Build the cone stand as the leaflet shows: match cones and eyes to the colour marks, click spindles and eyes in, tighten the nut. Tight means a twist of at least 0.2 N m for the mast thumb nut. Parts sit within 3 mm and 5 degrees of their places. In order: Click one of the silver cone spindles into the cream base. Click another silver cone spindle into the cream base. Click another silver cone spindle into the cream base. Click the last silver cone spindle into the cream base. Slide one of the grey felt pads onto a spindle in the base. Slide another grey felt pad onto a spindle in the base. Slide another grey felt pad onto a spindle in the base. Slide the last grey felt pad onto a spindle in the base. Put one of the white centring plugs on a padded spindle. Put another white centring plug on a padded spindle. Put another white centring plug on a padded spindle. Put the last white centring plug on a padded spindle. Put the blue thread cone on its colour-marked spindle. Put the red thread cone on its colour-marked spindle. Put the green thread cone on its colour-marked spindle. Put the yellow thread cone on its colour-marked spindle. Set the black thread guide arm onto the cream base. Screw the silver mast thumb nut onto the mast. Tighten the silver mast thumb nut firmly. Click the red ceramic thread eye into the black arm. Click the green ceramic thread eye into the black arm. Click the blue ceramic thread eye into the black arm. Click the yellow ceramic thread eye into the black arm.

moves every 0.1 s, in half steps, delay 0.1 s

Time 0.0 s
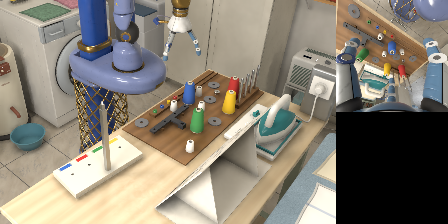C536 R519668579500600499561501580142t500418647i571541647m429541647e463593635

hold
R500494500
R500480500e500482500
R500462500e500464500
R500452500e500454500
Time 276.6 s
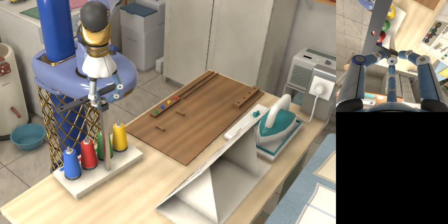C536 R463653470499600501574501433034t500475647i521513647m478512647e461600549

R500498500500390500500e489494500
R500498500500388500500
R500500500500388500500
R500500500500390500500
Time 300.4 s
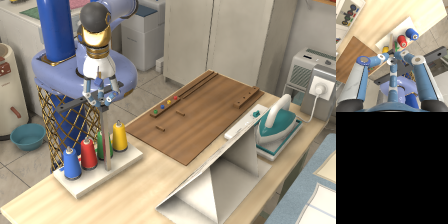C536 R462654466501600500409501542017t500484646i515505646m488512645e472610547

R500498504500532500500t501524486i465494477m522472478
hold
hold
R501498503500514500500t501524486i464495477m520471478
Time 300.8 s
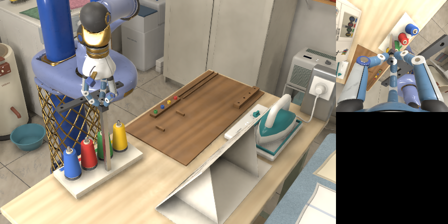C536 R462654466501600499418502558017t500484646i515505646m488512645e473611547

R501498503500528500500
R501498503502534501500t501524486i464496477m520469478
R500498504502532501500t501524486
R501498503500520500500t501524486i464496478m520468478
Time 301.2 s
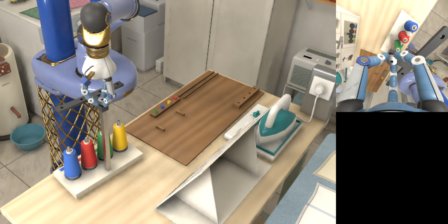C536 R461654467501600499428501569017t500484646i515505646m488512645e474611546

Rt501524486i464496478
Rt501524486i464497478m519467477
R503498503t502524486
Rt502524486i465497478
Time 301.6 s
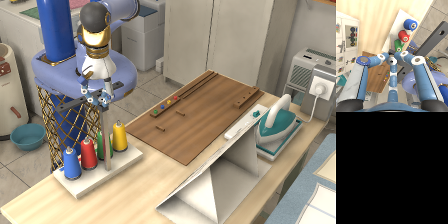C536 R461653467501600499434501575017t500484646i514506646m487512645e474612546

Rt502524486m519467477
R503498503t502524486m519467477
Rt502524486i466496479
Rt502525486m519467477
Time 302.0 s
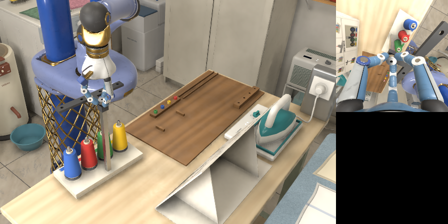C536 R461653467501600499434501575017t500483646i513508646m487511646e474612546

Rt501520489i472494483m517472482
Rt500508496i489497495m508491495
Rt500499500i501500500m500501500
Rt500499500i501501500m499501500
Rt500499500i500502500m497500500
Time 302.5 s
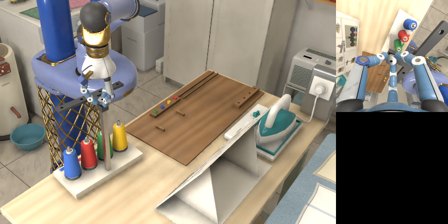C536 R461653467501600499434501575019t500482646i515507646m487512646e474612546

Rt500498500i500502500m497500500
Rt500495499i503504499m494501500
Rt500494499i506506499m493501500
Rt500495500i506506499
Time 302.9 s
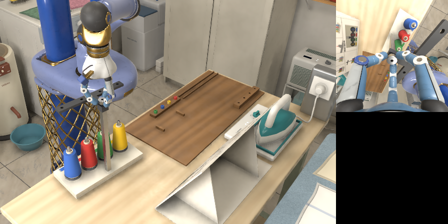C536 R461653467501600499434501575025t500479646i518509647m484513646e474612546

Ri504503501m497500501
R500500500500496500500i501500501
R500498500500460500500m499499501
R500498500500416500500e492492503
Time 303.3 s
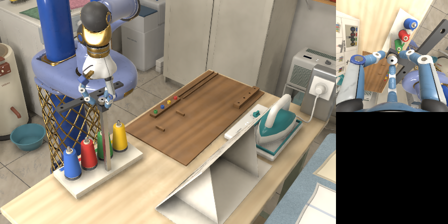C536 R462653467501600499433501574037t500474646i523514647m478514647e474612546

R500500500500392500500
R500502500500386500500
R498498499500386500500
R497498501500386500500e488486504
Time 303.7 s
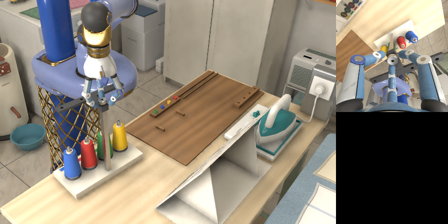C536 R463653467501600500401501514036t500474646i522513647m477513647e472609547

R499500502500386500500
R502500501500388500500
R498498499500386500500
R498500499500386500500e487490501
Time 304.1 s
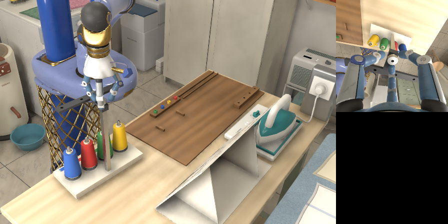C536 R464653468500600501423501436036t500474646i522513647m477513647e469606549

R500500500500386500500
R502500501500384500500
R500498500500386500500
R498498499500386500500
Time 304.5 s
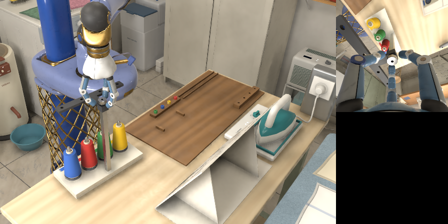C536 R464653469500600501494501400036t500474646i522513647m477513647e465603549

R500498500500388500500e487492499
R500500500500390500500
R502500501500426500500
hold
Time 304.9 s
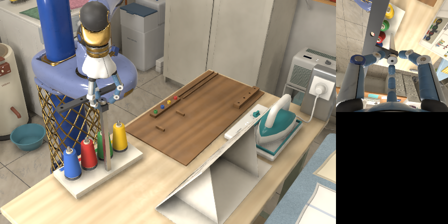C536 R463653470499600500570501428036t500474646i522513647m477513647e462601549

hold
hold
R506470511500500500500
R515444527
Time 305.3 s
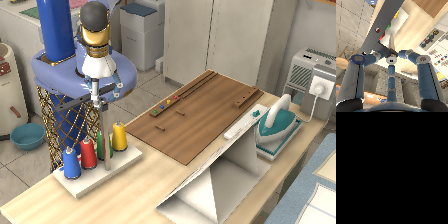C536 R463653471499600500578501437036t500474646i522513647m477513647e461601550

R529450557
R539474580
R547492594
R549502595
